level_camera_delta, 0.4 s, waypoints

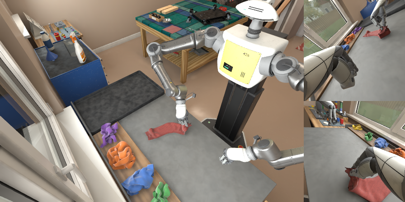R 168 976 718, 29 95 -10, -32 0 -95, 0, tips 17 44 135, 19 62 137, 7 49 67, -11 47 59. L 334 939 435, -17 98 3, 97 17 -15, 0, tips 22 -48 87, 19 -51 134, 7 -47 80, -10 -43 71. Base. Camera 1061, -5 72 70, 100 7 0

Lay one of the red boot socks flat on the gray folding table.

R477503509495500483501t503524491i503475490m500500500r500500500 L500500500t500500500i500501500r500501500 B500500500
